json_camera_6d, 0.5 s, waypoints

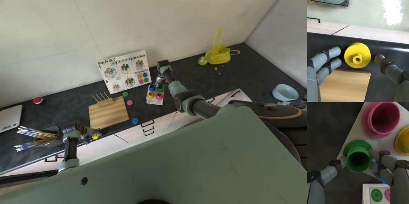R 62 -127 886, -1 49 87, -91 35 -21, 33, tips 0 -26 145, 12 25 147, -12 24 146. L -449 256 782, 1 47 88, -91 37 -19, 60, tips 0 39 145, 12 -38 146, -12 -38 146. Base. Head -20 61. Camera 832, 0 -48 -88
{"right": {"position": [0.062, -0.127, 0.886], "rotation": [0.411, 0.796, -0.444, -0.912, 0.353, -0.210], "gripper": 0.033, "thumb": [0.000, -0.026, 0.145], "index": [0.012, 0.025, 0.147], "middle": [-0.012, 0.024, 0.146]}, "left": {"position": [-0.449, 0.256, 0.782], "rotation": [0.415, 0.802, -0.430, -0.910, 0.371, -0.186], "gripper": 0.060, "thumb": [0.000, 0.039, 0.145], "index": [0.012, -0.038, 0.146], "middle": [-0.012, -0.038, 0.146]}, "base": [0.000, 0.000, 0.000], "head": [-0.340, 1.070]}

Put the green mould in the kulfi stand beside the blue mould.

{"right": {"position": [0.063, -0.124, 0.892], "rotation": [0.411, 0.797, -0.443, -0.912, 0.354, -0.210], "gripper": 0.018, "thumb": [0.000, -0.015, 0.142], "index": [0.012, 0.015, 0.144], "middle": [-0.012, 0.017, 0.145]}, "left": {"position": [-0.449, 0.256, 0.782], "rotation": [0.415, 0.802, -0.430, -0.910, 0.371, -0.185], "gripper": 0.060, "thumb": [0.000, 0.039, 0.145], "index": [0.012, -0.038, 0.146], "middle": [-0.012, -0.038, 0.146]}, "base": [0.000, 0.000, 0.000], "head": [-0.340, 1.070]}
